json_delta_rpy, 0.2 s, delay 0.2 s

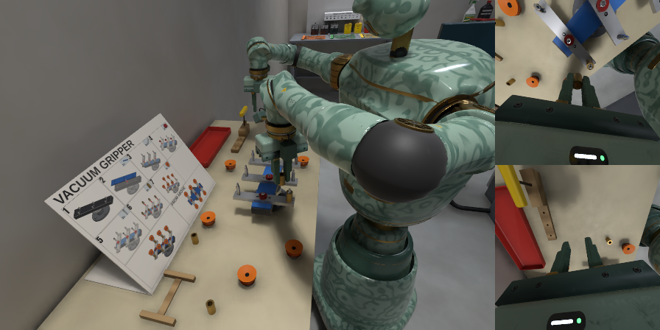R 358 -360 180, 1 -1 -100, -95 31 -1, 28. L 401 94 178, 0 0 -100, -99 -17 0, 17. Base. Camera 545 597 566, -10 -83 -55, -98 17 -7

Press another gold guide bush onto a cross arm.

{"left": {"position": {"x": -24.3, "y": -35.6, "z": -2.6}, "grip": 0.00}}
